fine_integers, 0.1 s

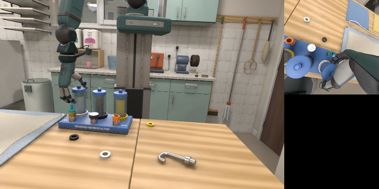R 421 -243 127, -49 34 -80, 66 -46 -59, 66, tips 17 6 125, 22 88 125, 4 88 125. Base. Camera 1137 -36 325, -96 9 -26, 8 100 5
42081,-24265,12706,-22630,-11766,3881,6636,1700,636,12499,2158,8754,12543,426,8790,12534,0,0,0

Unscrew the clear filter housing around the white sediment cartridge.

42032,-24343,12797,-22577,-11782,3897,5183,1546,1253,12471,2116,8306,12544,433,8543,12533,2,0,-3
